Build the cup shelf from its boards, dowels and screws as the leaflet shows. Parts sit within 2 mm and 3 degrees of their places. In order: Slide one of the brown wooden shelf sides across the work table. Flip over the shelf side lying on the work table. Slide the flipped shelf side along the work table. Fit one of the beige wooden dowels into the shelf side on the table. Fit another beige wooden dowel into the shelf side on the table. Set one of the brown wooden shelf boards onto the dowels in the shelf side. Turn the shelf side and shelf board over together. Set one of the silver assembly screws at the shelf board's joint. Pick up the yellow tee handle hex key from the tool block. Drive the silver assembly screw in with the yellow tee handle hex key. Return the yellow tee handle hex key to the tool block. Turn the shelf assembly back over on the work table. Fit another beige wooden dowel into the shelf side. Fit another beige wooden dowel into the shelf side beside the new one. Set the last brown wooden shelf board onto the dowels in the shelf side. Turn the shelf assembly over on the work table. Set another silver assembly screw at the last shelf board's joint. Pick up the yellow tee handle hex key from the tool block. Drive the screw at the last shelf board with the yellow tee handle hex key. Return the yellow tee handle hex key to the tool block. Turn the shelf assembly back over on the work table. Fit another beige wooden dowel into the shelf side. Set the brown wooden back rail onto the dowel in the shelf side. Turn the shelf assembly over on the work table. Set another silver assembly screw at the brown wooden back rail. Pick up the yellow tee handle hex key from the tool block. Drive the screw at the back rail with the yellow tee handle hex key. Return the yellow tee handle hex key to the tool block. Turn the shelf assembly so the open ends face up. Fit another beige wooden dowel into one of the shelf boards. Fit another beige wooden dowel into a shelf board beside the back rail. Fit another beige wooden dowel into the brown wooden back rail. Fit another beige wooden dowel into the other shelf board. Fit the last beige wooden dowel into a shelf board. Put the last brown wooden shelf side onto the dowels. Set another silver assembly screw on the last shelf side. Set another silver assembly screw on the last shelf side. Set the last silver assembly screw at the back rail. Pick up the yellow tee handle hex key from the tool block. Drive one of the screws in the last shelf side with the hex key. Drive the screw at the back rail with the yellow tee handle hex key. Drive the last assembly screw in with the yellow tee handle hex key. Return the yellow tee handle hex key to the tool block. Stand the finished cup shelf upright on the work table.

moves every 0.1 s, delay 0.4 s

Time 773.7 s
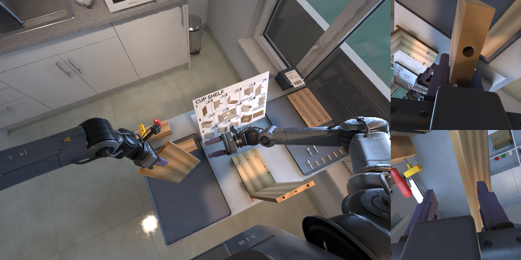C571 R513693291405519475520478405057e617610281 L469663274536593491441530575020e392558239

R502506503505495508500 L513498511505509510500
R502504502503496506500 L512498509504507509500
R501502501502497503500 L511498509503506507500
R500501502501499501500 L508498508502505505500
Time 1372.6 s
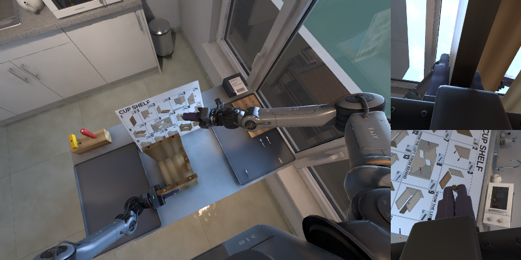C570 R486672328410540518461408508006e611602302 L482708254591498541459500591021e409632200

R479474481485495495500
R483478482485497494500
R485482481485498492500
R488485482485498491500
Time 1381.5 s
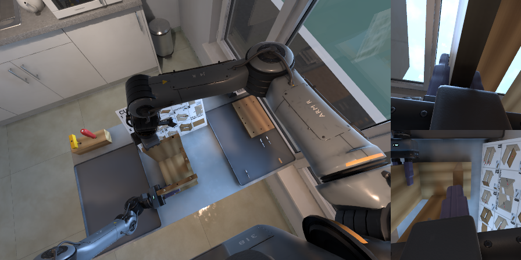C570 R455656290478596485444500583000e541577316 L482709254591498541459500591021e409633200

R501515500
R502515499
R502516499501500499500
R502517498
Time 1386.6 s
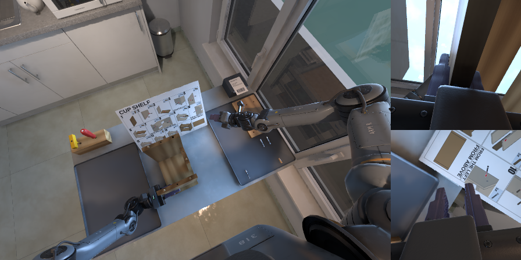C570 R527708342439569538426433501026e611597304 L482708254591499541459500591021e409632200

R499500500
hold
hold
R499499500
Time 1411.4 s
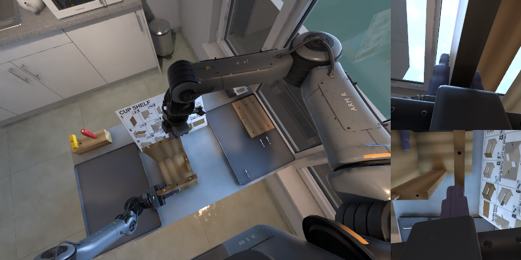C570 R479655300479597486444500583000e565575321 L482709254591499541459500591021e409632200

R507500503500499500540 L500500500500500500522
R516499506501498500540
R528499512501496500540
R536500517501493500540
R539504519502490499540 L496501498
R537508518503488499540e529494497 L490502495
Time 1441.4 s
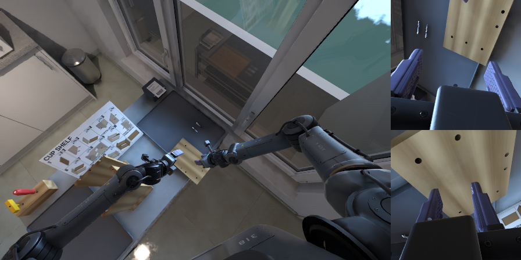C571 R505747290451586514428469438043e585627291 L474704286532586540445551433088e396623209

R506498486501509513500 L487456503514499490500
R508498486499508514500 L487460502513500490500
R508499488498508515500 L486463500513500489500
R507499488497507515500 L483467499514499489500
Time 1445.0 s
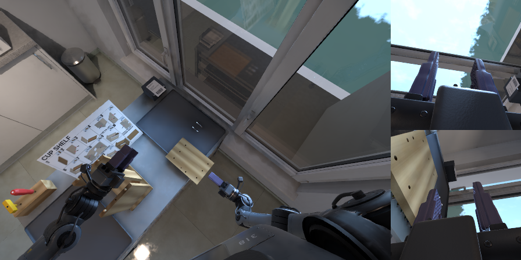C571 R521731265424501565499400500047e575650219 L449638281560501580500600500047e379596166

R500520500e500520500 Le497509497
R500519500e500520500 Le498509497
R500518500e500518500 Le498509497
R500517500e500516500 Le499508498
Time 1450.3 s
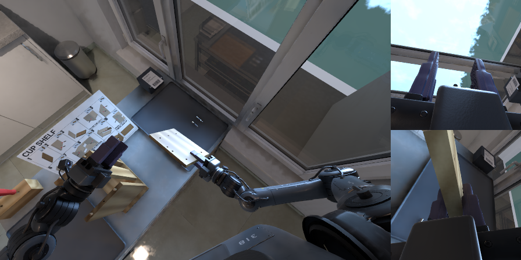C571 R490688286428531562529432568020e608636252 L442616282560501580500600500047e370584163

R493486506488506507500
R492486505487506508500
R493485506488507509500
R493486505488507509500e495502505
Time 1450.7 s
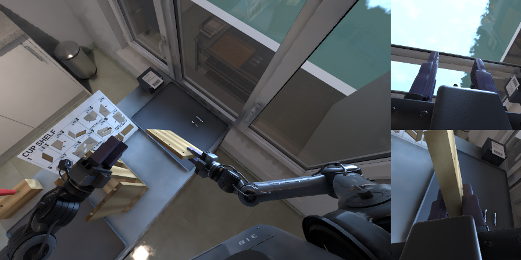C571 R487681288429538558539453579020e609635254 L443616282560501580500600500047e370584163

R494490503492504506500
hold
hold
hold
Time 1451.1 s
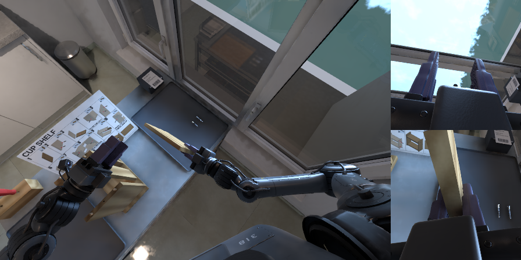C571 R484675290431544557551475582020e608636255 L443616282560501580500600500047e370584163

hold
hold
hold
R499498501
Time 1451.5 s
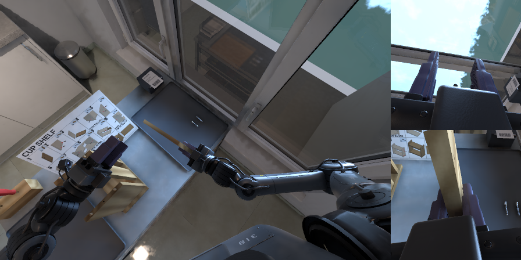C571 R482672291431545556555483582020e607636256 L443616282560501580500600500047e370584163

hold
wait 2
R497494502495503504500
R494488504489505506500
R493486504488506508500
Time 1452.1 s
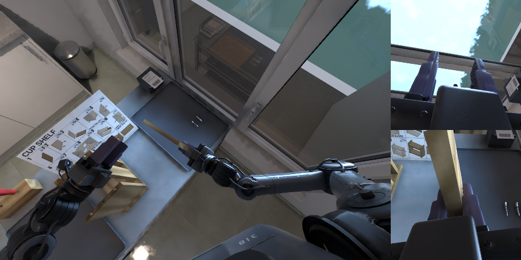C571 R482672291431545556555483582020e607636257 L443616282560501580500600500047e370584163

R495486504489507510500
R496486502490507512500
R496486503491506513500
R496485503491506513500
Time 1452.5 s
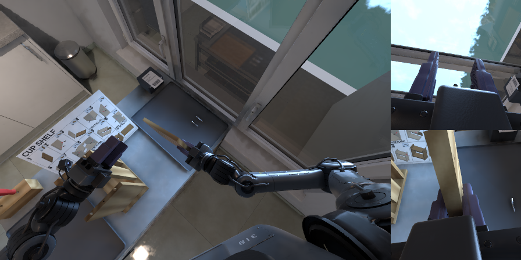C571 R480669292431549554560496580020e606636257 L443616282560501580500600500047e370583163

R496485504492506512500
R495485503492507512500
R495485502491507513500
R495485502491506514500
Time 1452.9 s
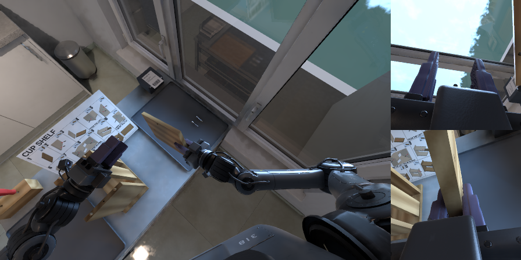C571 R478664294429546553567519572020e606637257 L443616282560501580500600500047e370583163

R496486503491506514500
R496486503492506513500
R496485502492506512500
R497484501492505513500
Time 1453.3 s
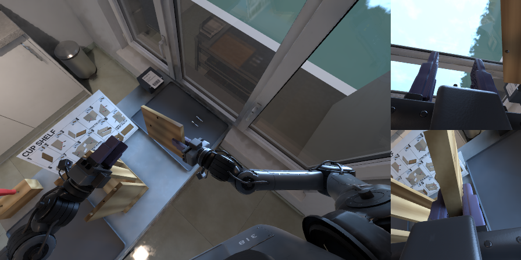C571 R476657295427541554568542560020e605638255 L443616282560501580500600500047e370583163

R498484501493504515500
R498485500493504516500
R498485500493504516500
R498485500493503516500
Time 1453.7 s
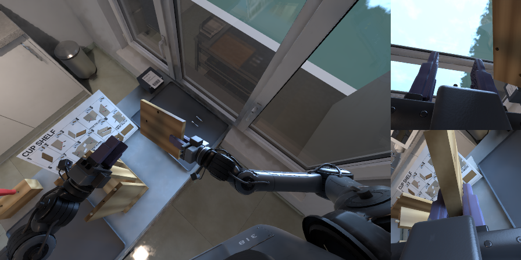C571 R475651296425535556564562546020e603639253 L443616282560501580500600500047e370583163

R498485501493503516500
R499486501494503515500
R498486501494503514500e499501497
R499486500493503515500
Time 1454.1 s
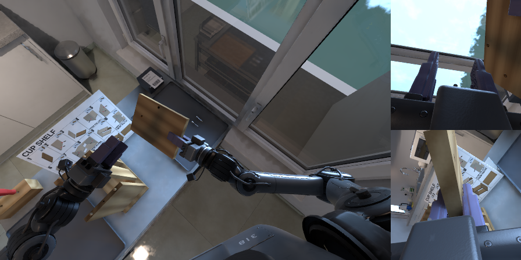C571 R474645296422524557550580534020e604639250 L443616282560501580500600500047e370583163

R499485500493502516500
R500486498492501515500
R501486498492501515500
R501487499492501514500
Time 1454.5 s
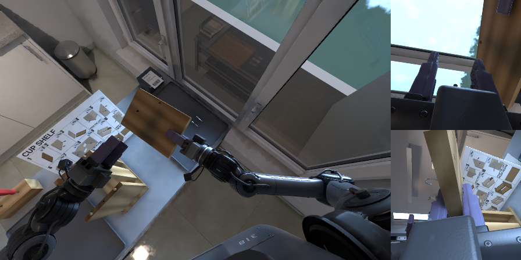C571 R473639296420514559532592522020e604640248 L443616282560501580500600500047e370583163

R501489498493501512500
R501491499495501509500
R501494499497500507500
hold
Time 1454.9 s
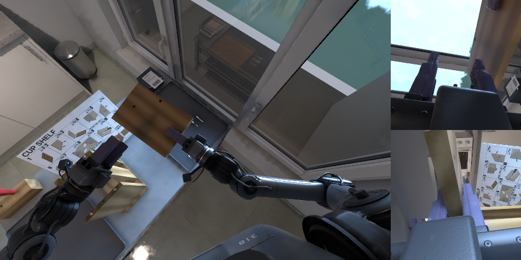C571 R473634295420504559511599509020e604640245 L443616282560501580500600500047e370584163

hold
hold
hold
L500506502500500499500
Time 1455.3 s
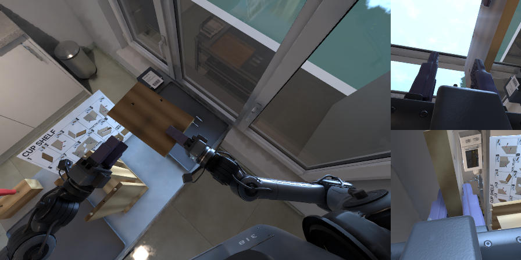C571 R474631295420500560500600500020e604641244 L443616282560501580500600500047e370584163

L501513504
L501519505
L500522506500499500500
L501522507
L503520508
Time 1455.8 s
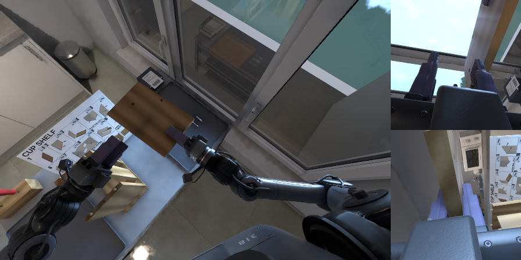C571 R474631295420500560500600500020e604641244 L443617282560500580500600500047e371584164

L505515510500500499500
L507510511
L510506514
L512502516
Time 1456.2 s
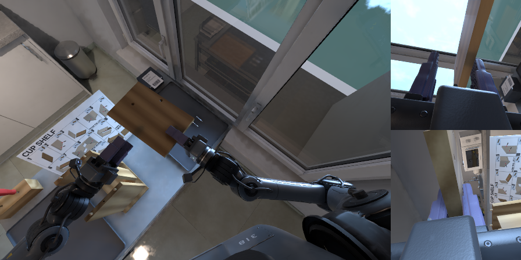C571 R474631295420500560500600500020e604641244 L443626284559500581500600500047e372592167

L512500518
L512500519
L513500518
L513499518
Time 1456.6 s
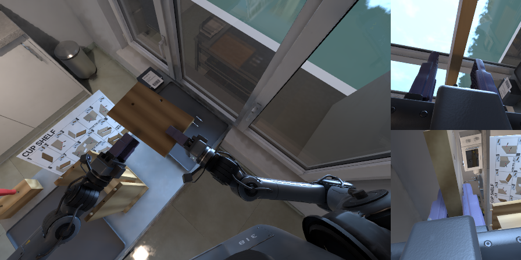C571 R474631295420500560500600500020e604641244 L446631289559499581502600500047e374599172

L511499515
L507500511
L504500506
hold
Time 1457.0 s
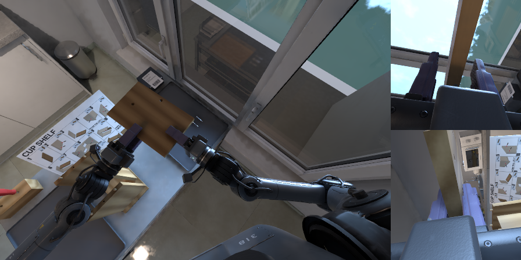C571 R474631295420500560500600500020e604641244 L452631298559499581501600500047e376606179

hold
hold
hold
L500500500500500500460
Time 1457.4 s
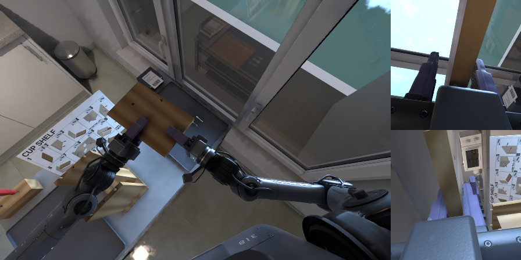C571 R474631295420500560500600500020e604641243 L456631303559499581501600500047e378609184

L500500500500500500460
L499500500500500500460
L499500500500500500460
L500500500500500500471
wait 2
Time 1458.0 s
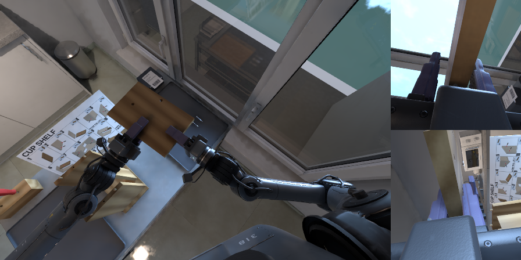C571 R474631295420500560500600500020e604641244 L456631303559499581501600500036e378609184

hold
hold
hold
R499499500500500501527
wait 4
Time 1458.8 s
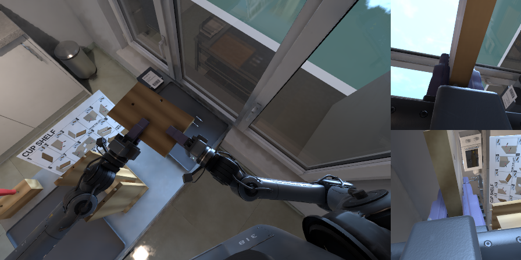C571 R474631295420500560501600500020e604640244 L456631302559500581501600500021e378609183

hold
hold
hold
hold
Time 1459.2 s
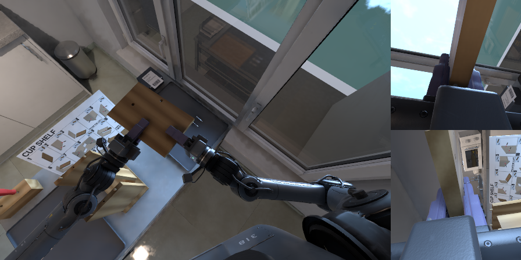C571 R474630295420500560500600500030e604641243 L456632302559500581501600499021e378609183

hold
R501500500
hold
R506500497
R515501491
R523502487
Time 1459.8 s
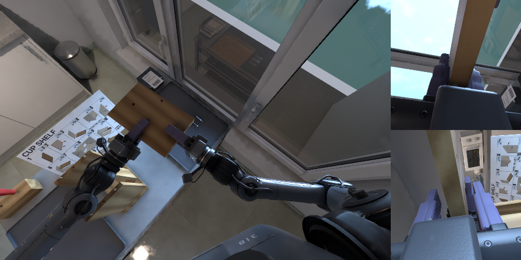C571 R474631295420499560500600500047e604641243 L456632302559500581501600499021e378609183

R526501486e527483495
R524501487
R521501489
R514500493
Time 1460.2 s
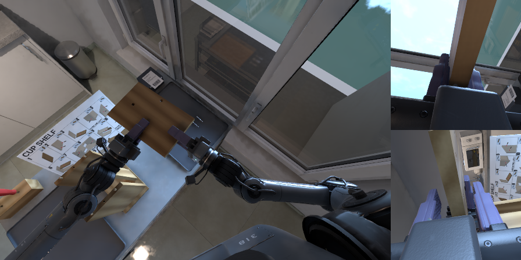C571 R477631293420500560500600500047e608639242 L456632302559500581501600499021e378609183

R506500497
hold
hold
hold
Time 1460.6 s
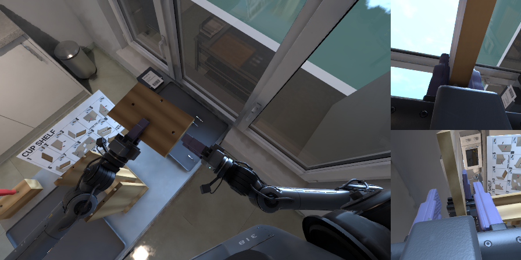C571 R488631287420500559500600500047e619631240 L456631302559500581501600499021e377609183

hold
hold
hold
hold
hold
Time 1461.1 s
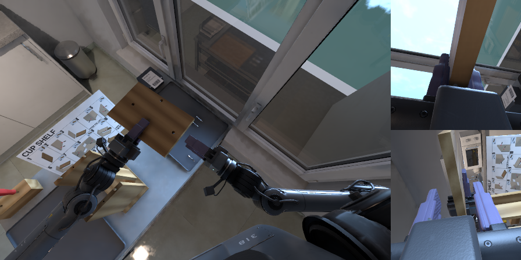C571 R489631286420499560500600500047e620630239 L456631302559500581501600499021e377609183

B501501503
B505506513
B509513529
B513520544
B516526555
L499499500500500500500 B518530563
B519531568
B518531568
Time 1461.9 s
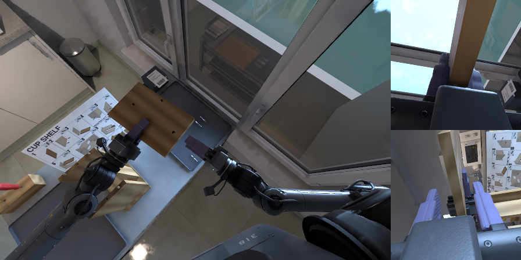C571 R493632283418500557500600500047e625631240 L459633298557500582501600499021e384610177

B517529563
B516525555
B513520544
B508514530
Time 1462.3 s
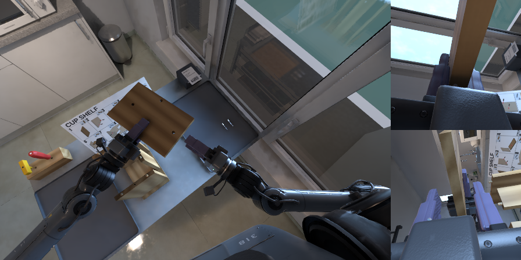C571 R493628284418499557500600500047e626627241 L459629299556501583501600498021e385606178

B504506514
L502499500
hold
hold
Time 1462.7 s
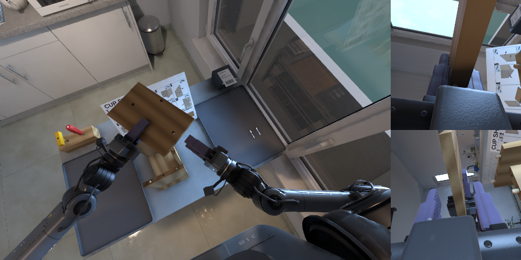C571 R490630287418499557499600501047e623629244 L456630302556501583501600499021e382608180

hold
hold
hold
R502502500500498500500 L500500500500500500500
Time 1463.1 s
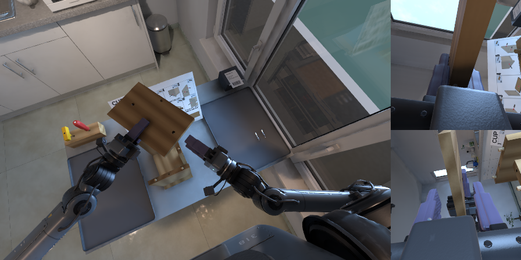C571 R495636287419500559500600500047e626634241 L462636304559501581501600498021e383613184

R505506500500495500500
R511510500500491500500
R514514500500488500500
R516517501500486500500 L501499499501502500500
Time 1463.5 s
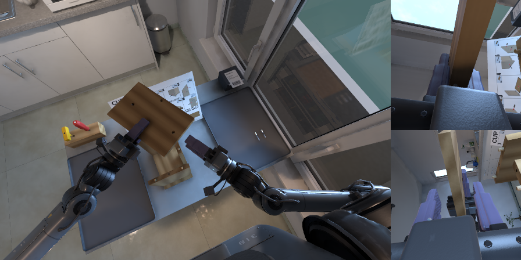C571 R495636287419499559500600500047e626634241 L461636304559501581501600498021e383613184

R516520501500485500500 L500501496501504500500
R513520499500484500500 L500504491501507499500
R509520497500484500500 L501506486501510499500
R505523496500484500500 L500506485501510500500
